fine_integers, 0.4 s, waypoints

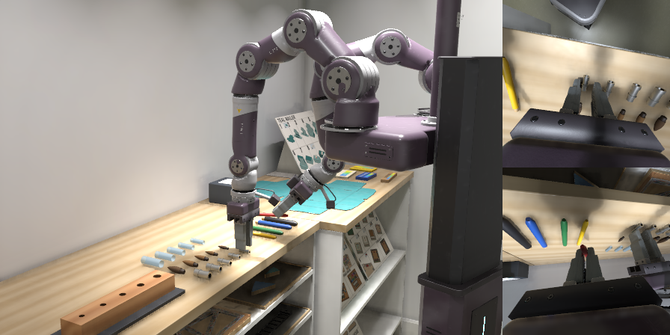R 394 93 944, 54 45 -71, -64 77 0, 8. L 363 251 890, 0 -1 -100, -33 94 -1, 23. Base. Camera -739 1174 1396, 74 -64 -20, -65 -76 0
39383,9260,94386,-8178,22409,3367,816,36320,25135,89029,-5333,30939,-115,2346,0,0,0

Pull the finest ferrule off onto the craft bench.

39369,9245,94397,-8176,22402,3366,10,35730,26641,94067,-5327,30959,9,2746,-12,5,1
